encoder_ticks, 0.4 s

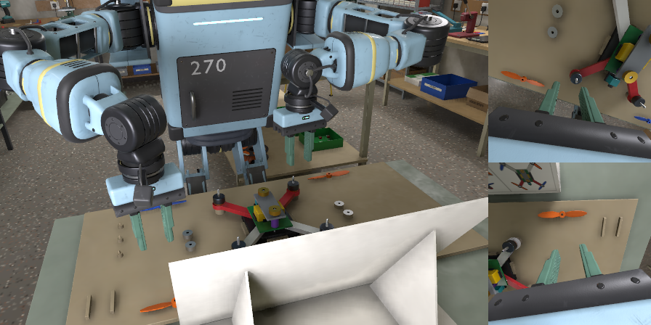R joints 110 38 -102 82 -89 78 33, 564 -242 115, 0 0 -100, 20 -98 0, 36. L joints 102 32 -94 122 80 -87 -81, 366 100 116, -1 1 -100, 15 -99 -1, 36. Torso joints 456. Base. Camera 1126 -220 525, -87 21 -45, 26 96 -4
3302,2476,889,2984,1040,2935,2422,36,3213,2417,975,3440,2958,1061,1128,36,456,0,0,2048

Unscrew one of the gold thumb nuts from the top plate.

3315,2538,878,3093,1023,2931,3018,36,3246,2268,966,3272,2996,1081,539,36,455,0,0,2048
